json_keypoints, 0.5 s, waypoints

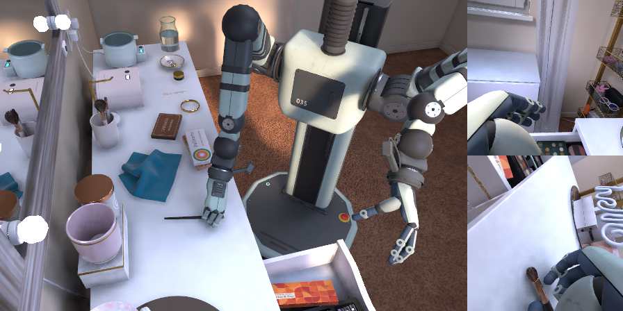R 524 -107 0, 20 -25 -95, 85 53 4, 14, tips 14 21 90, 14 58 92, 5 36 62, -8 34 55. L 532 270 221, 67 -46 -58, -51 -85 8, 81, tips 13 10 103, 18 -89 104, 3 -89 105, -11 -90 102. Camera 1005 222 813, -62 -34 -70, -50 86 2
{"right": {"points": [499.6, -77.4, 113.4, 509.6, -116.2, -1.0, 538.3, -98.2, 0.4], "thumb": [14.0, 21.0, 90.2], "index": [14.0, 58.5, 91.7], "middle": [5.3, 36.5, 62.3], "ring": [-8.3, 33.6, 55.1]}, "left": {"points": [451.4, 324.7, 291.5, 506.2, 226.8, 225.6, 557.7, 312.8, 217.4], "thumb": [12.6, 10.3, 103.3], "index": [17.7, -89.0, 104.3], "middle": [3.3, -89.5, 105.3], "ring": [-10.5, -90.1, 102.1]}}

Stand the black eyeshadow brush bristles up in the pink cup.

{"right": {"points": [499.9, -77.4, 113.1, 512.7, -114.2, -1.2, 535.4, -100.3, 0.0], "thumb": [15.0, 25.9, 90.3], "index": [15.0, 53.1, 91.8], "middle": [5.3, 36.8, 62.1], "ring": [-8.3, 33.6, 54.8]}, "left": {"points": [451.7, 324.7, 291.6, 506.4, 226.8, 225.7, 557.9, 312.7, 217.5]}}
